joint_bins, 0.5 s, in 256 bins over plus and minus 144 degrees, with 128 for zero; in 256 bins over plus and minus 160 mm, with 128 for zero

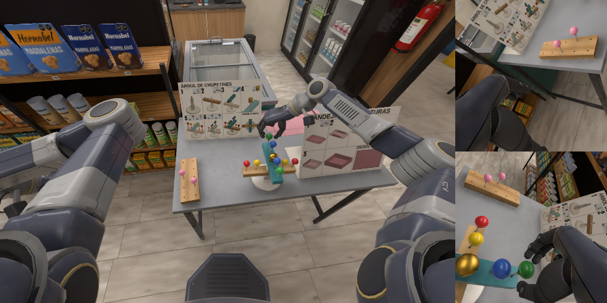R joints 41 80 -85 63 110 -69 -60, 576 -171 1026, 0 0 -100, 23 97 0, 35, tips 15 22 124, 23 72 125, 6 72 125, -10 40 66, -21 40 59. L joints 10 86 98 101 -63 -113 -143, 335 438 1021, -1 0 -100, -84 55 1, 96, tips 15 12 123, 21 -106 124, 4 -106 125, -13 -107 122, -28 -104 102. Torso joints 664. Base. Head 0 52. Camera 110 0 1518, 61 0 -79, 0 -100 0

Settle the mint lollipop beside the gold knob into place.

128 128 128 128 128 128 128 52 128 131 128 128 124 128 128 124 128 128 128 128 128 128 128 128 128 128 128 128 128 128 255 128 128 128 128 128 128 128 128 128 128 128 128 128 128 128 128 128 128 128 128 128
